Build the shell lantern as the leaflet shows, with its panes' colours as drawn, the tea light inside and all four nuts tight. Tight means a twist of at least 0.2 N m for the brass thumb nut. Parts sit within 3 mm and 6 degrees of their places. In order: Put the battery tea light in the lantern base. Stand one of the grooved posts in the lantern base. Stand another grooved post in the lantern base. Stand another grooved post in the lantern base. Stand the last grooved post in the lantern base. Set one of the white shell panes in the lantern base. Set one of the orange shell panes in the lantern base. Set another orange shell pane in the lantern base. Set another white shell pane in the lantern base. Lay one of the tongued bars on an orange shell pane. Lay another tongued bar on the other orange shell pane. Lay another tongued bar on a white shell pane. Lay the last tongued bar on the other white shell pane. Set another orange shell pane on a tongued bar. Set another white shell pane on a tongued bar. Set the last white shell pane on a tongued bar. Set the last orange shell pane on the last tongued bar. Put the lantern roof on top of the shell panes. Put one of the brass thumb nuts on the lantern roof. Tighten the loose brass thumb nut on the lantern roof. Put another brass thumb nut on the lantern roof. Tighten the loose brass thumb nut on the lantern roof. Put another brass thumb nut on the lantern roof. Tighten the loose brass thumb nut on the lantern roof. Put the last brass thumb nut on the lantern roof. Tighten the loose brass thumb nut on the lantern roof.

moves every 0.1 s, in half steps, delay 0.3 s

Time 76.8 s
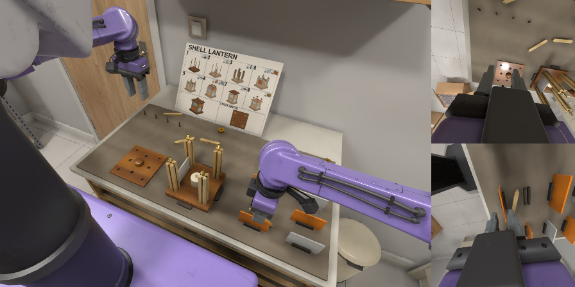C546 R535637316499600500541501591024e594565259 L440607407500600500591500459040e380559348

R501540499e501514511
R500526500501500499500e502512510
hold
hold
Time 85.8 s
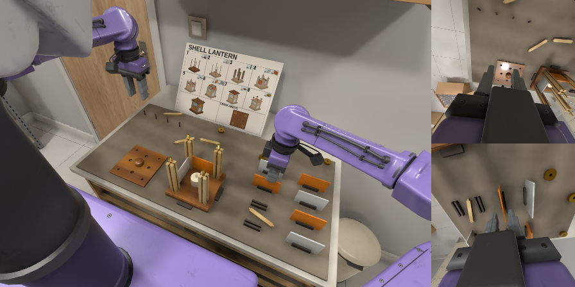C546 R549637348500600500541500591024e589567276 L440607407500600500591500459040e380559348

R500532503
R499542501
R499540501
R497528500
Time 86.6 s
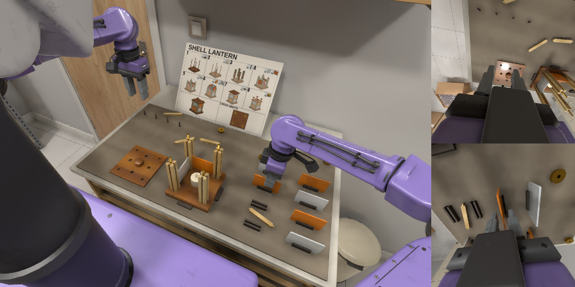C546 R549645348500600500541500591024e589569278 L440607407500600500591500459040e380559348

hold
hold
R501496499
R500480497
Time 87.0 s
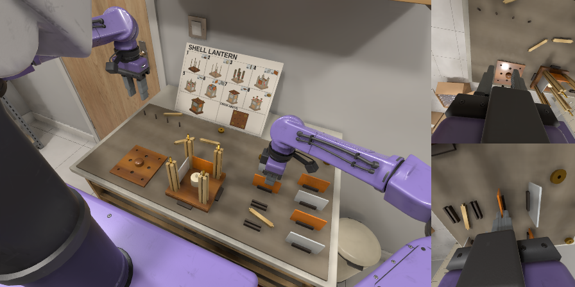C546 R549645348500600500541500591002e589569278 L440607407500600500591500459040e380559348

R497458497e500488492
R489426498e492472490
R479402497e485460492
R457392496e476448497
R439396493e468444503
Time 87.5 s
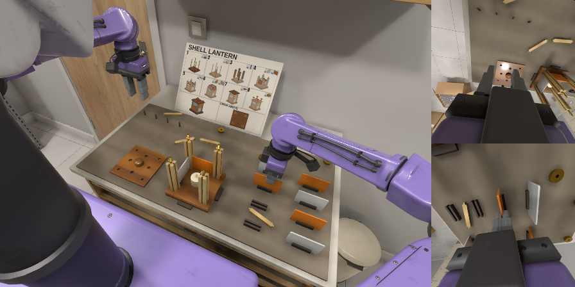C546 R549642348500600500541500591002e589568277 L440607407500600500591500459040e380559348

R426400489e459442509
R422402488e457444509
R419402488
R416406488
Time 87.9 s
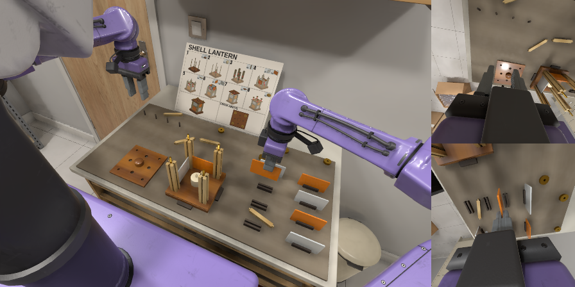C546 R542624347500600500542500591002e586560276 L440607407500600500591500459040e381559348

R407416486
R397430485
R387452484e436462523
R383474483e436472528
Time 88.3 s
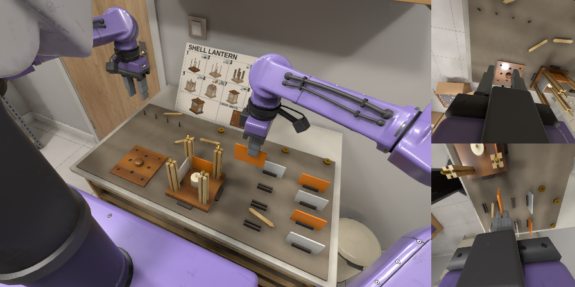C546 R528606345500600500541500591002e577549277 L440607407500600500591500459040e381559348

R383490480
R387502481
R407516483
R430532488
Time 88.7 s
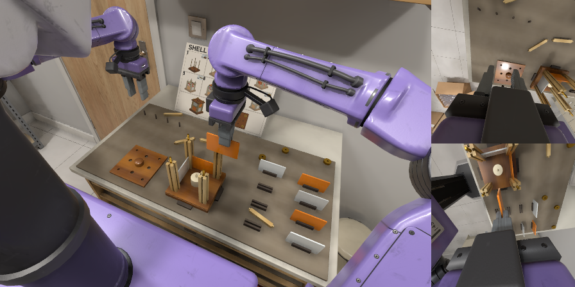C546 R508596342501600500542500591002e565541281 L440607407500600500591500459040e381559348

R463546493
R486552498e500516521
R499544501
R500532500
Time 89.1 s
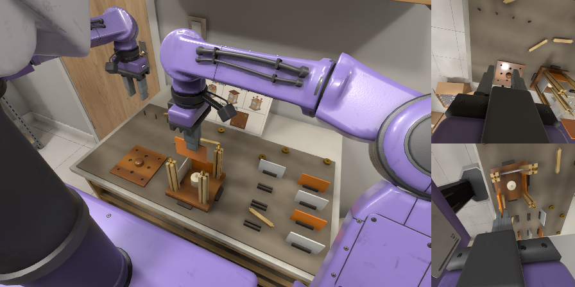C546 R490598339501600500542500591002e554538285 L439607407500600500591500459040e381559348

R500516500
hold
R500500500
hold
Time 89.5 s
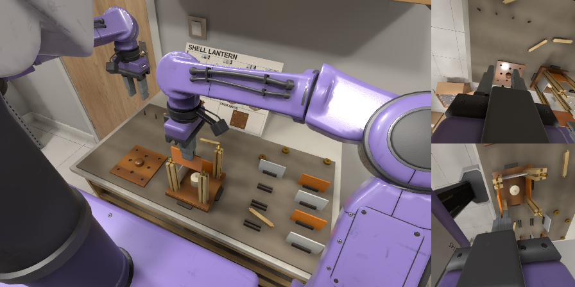C546 R488606339500600500542500591002e554540289 L440607407500600500591500459040e380559348

hold
R500508500
R497516500
R499516499
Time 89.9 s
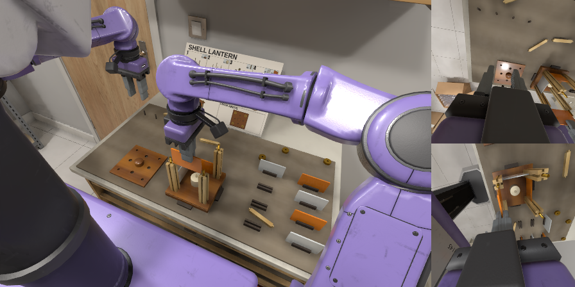C546 R488607339500600500541500591002e554540289 L440607407500600500591500459040e380559348

hold
hold
hold
R499504499
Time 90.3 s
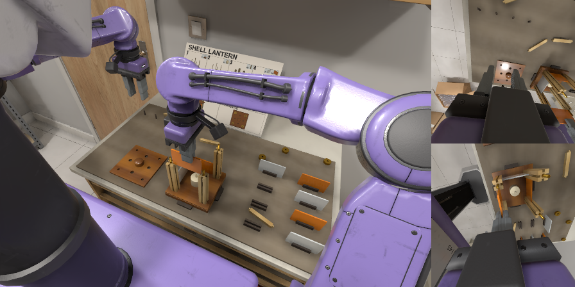C546 R487608339500600500542500591002e553541289 L440607407500600500591500459040e380559348

R499496499
R499494499
hold
hold
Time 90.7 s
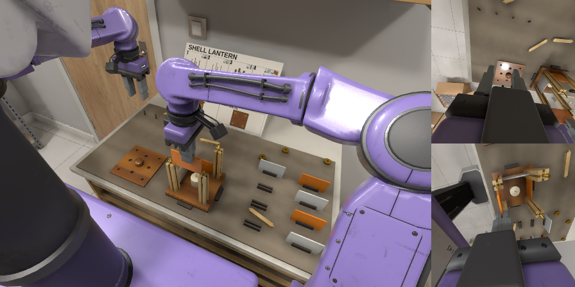C546 R487608339500600500542500591002e553541289 L440607407500600500591500459040e380559348

hold
hold
R501508501
R504514501
R501514501
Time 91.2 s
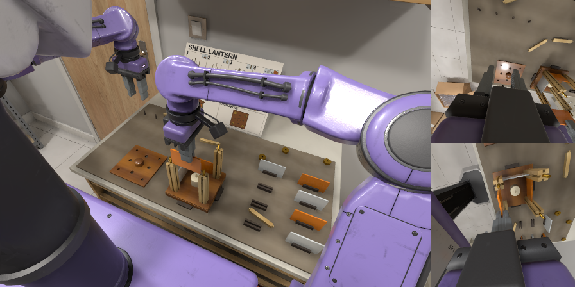C546 R487607339500600500541500591002e553540289 L440607407500600500591500459040e380559348

hold
R499502499
hold
hold
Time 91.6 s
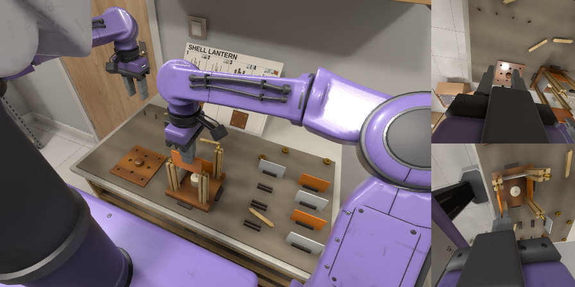C546 R488609339500600500541500591002e554541289 L440607407500600500591500459040e380559348

hold
R500518500
R499540499
R500566497e507524522
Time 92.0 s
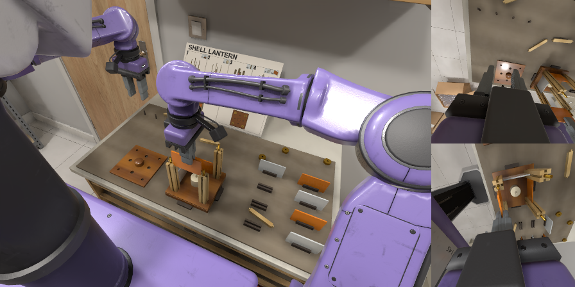C546 R487609339500600500541500591002e553541289 L440607407500600500591500459040e380559348

R501580496
R503588497
R501590499
R500586497e500532530
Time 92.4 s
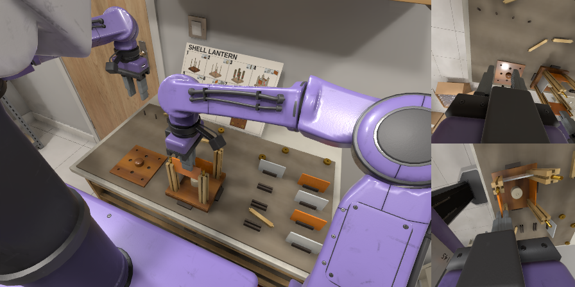C546 R487618339500600500541500591002e554543291 L440607407500600500591500459040e380559348

R500576497
R499556499
R499536499
R499516499
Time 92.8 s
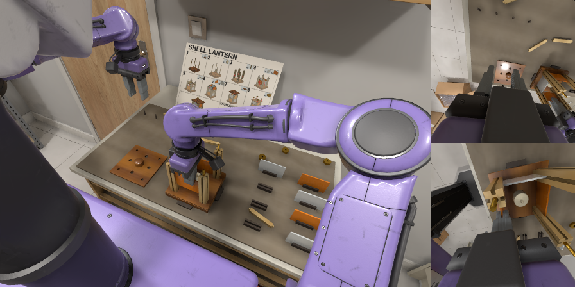C546 R488634339500600500541500591002e554548296 L440607407500600500591500459040e380559348

hold
hold
hold
R499500499500500500522
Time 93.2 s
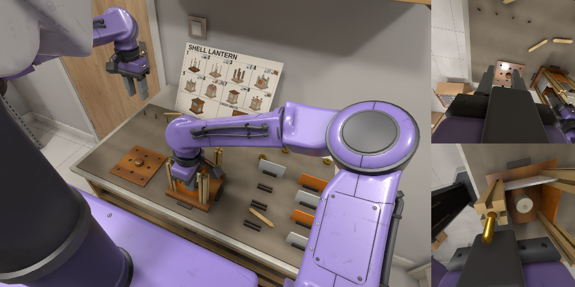C546 R487640339500600500541500591002e553551299 L440607407500600500591500459040e380559348

hold
R500500500
hold
R501490501
R501474501
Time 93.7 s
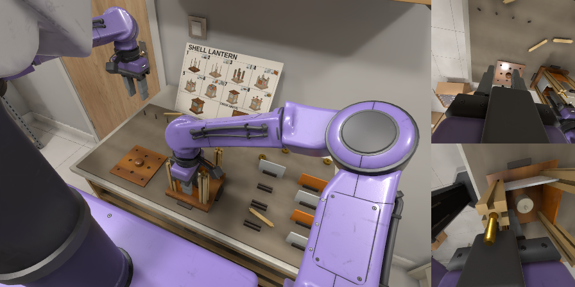C546 R487640339500600500541500591024e553551299 L440607407500600500591500459040e380559348

R501446501
R500416500e509474473
R500394500
R501384501
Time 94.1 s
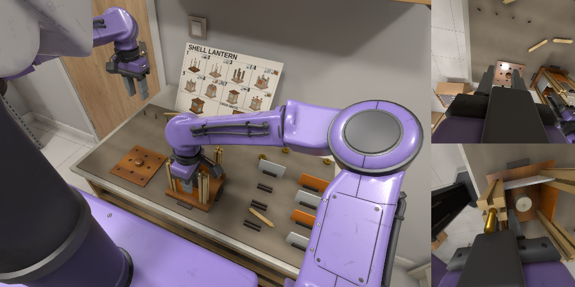C546 R487637339500600500541500591024e553550299 L440607407500600500591500459040e380559348

R502390504
R504406504e497476476
R513434506
R527464511
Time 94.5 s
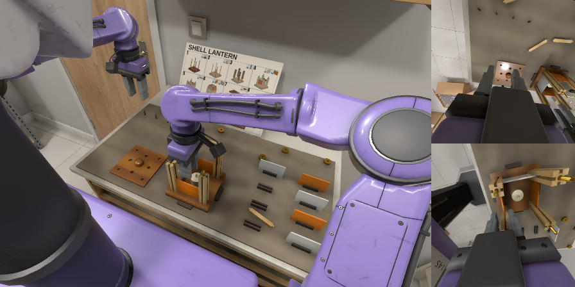C546 R488618339500600500541500591024e554545293 L440607407500600500591500459040e381559348

R550484519
R575494525
R593498531
R599500534
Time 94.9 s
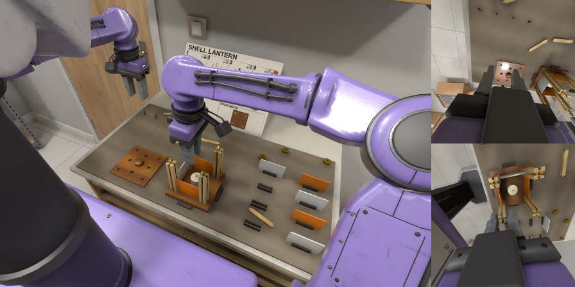C546 R491607341500600500541500591024e555541289 L440607407500600500591500459040e380559348

R601508535e552530490
R596522534
R595540535
R595554535
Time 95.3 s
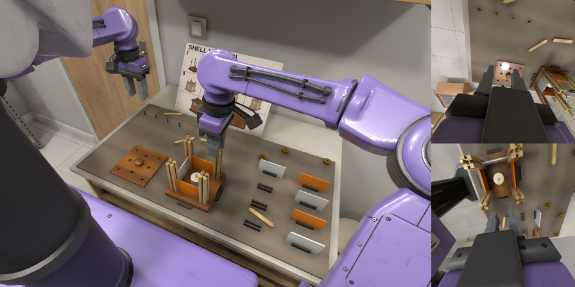C546 R507607347500600500541500591024e563544286 L440607407500600500591500459040e380559348

R596562534
R596566531
R598566529e541552499
R598566532
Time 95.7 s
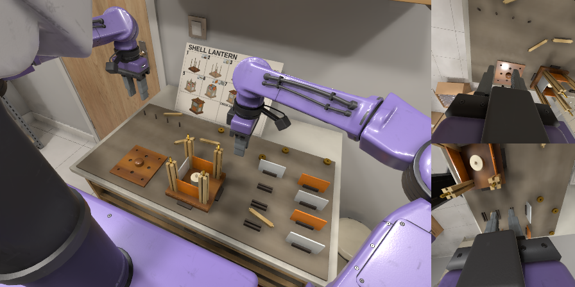C546 R525614353500600500541501591024e572551285 L440607407500600500591500459040e380559348

R598566535
R592562535
R575554528
R550542519
